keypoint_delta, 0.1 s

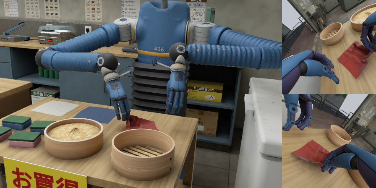R -51 434 1081, 20 98 6, 24 1 -97, 0, tips 15 36 144, 24 47 143, 6 46 143, -10 42 137. L 125 395 1089, -16 98 8, -7 -9 99, 31, tips 15 -18 144, 23 -64 143, 6 -65 142, -11 -65 138. Camera 1229, 1 30 96, 100 -3 0

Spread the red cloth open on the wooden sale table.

R500500500498501505500501496t501512499i498491496m500496498r500501500 L475515498488501487488497496t500500500i500500500m500500500r500500500
